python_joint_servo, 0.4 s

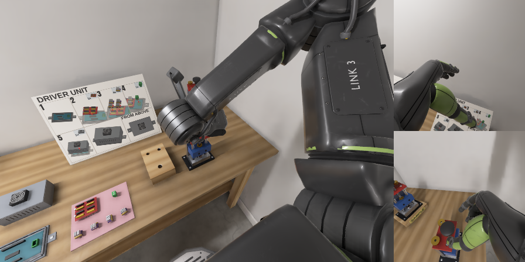R joints 131 31 -124 136 -96 105 25, 400 -231 259, 61 -9 -79, -14 -99 0, 39, tips 15 10 124, 15 84 126, 6 44 74, -10 41 65, -21 40 59. L joints 104 56 -33 126 66 -93 106, 399 194 607, 65 -64 -41, -76 -54 -37, 96, tips 15 12 123, 21 -106 124, 4 -106 125, -13 -107 122, -28 -104 102. Torso joints 472. Base. Head -29 45. Camera 94 -38 583, 62 -34 -71, -48 -88 0
right.servo_j([2.286, 0.534, -2.160, 2.374, -1.671, 1.827, 0.428])
right.gripper.move(0.039)
right.move_thumb(0.015, 0.010, 0.124)
right.move_index(0.015, 0.084, 0.126)
right.move_middle(0.006, 0.044, 0.074)
right.move_ring(-0.010, 0.041, 0.065)
right.move_little(-0.021, 0.040, 0.059)
left.servo_j([1.817, 0.977, -0.582, 2.206, 1.153, -1.632, 1.844])
left.gripper.move(0.096)
left.move_thumb(0.015, 0.012, 0.123)
left.move_index(0.021, -0.106, 0.124)
left.move_middle(0.004, -0.106, 0.125)
left.move_ring(-0.013, -0.107, 0.122)
left.move_little(-0.028, -0.104, 0.102)
torso.move(0.472)
base.move(0.000, 0.000, 0.000)
head.move(-0.500, 0.787)

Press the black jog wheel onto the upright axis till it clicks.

right.servo_j([2.428, 0.506, -2.119, 2.368, -1.596, 1.776, 0.307])
right.move_thumb(0.015, 0.009, 0.124)
right.move_index(0.015, 0.084, 0.125)
right.move_little(-0.021, 0.039, 0.060)
left.servo_j([1.818, 0.978, -0.580, 2.209, 1.155, -1.633, 1.846])
